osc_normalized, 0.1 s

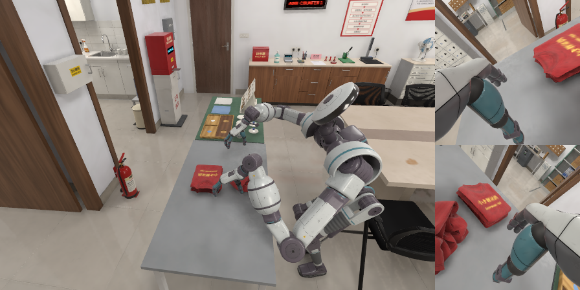R 608 -317 178, 0 -1 -100, 96 26 0, 105, tips 22 -4 153, 30 120 155, 6 123 154. L 681 137 164, 0 0 -100, -100 0 0, 119, tips 21 14 152, 30 -130 154, 6 -130 154. Base. Camera 721 1040 1075, 1 -83 -55, -100 0 -2

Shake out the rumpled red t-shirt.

[-0.064, 0.070, -0.037, -0.008, 0.006, 0.067, -0.64, 0.001, 0.018, 0.000, 0.000, -0.008, 0.004, 0.000, 0.000, 0.000, 0.000, 0.000, 0.000, 0.000, 0.000, 0.000, -1.00, 0.000, 0.000, 0.000, 0.000, 0.000, 0.000, 0.000, 0.000, 0.000, 0.000, 0.000, 0.000]
